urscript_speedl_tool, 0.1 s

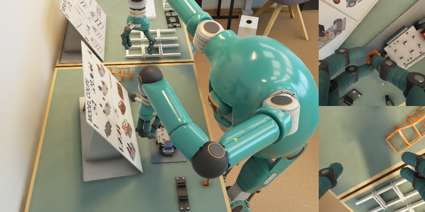R -72 831 1259, 1 100 0, -90 0 44, 78, tips 0 -48 145, 12 47 146, -12 47 146. L -18 906 875, 1 100 4, 64 -4 77, 2, tips 0 7 145, 12 -18 147, -12 -6 143. Base. Camera 1002, 1 67 74, 100 -1 0

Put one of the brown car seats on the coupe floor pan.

speedl(in_tool([0.000, 0.000, 0.000, 0.00, 0.00, 0.00]), a=5) # right
rq_move(97) # right
set_thumb([0.000, 0.000, 0.000]) # right
set_index([0.000, 0.000, 0.000]) # right
set_middle([0.000, 0.000, 0.000]) # right
speedl(in_tool([0.000, 0.000, 0.000, 0.00, 0.00, 0.00]), a=5) # left
rq_move(255) # left
set_thumb([0.000, 0.000, 0.000]) # left
set_index([0.000, 0.000, 0.000]) # left
set_middle([0.000, 0.000, 0.000]) # left
set_base([-0.202, -0.080, 0.01])
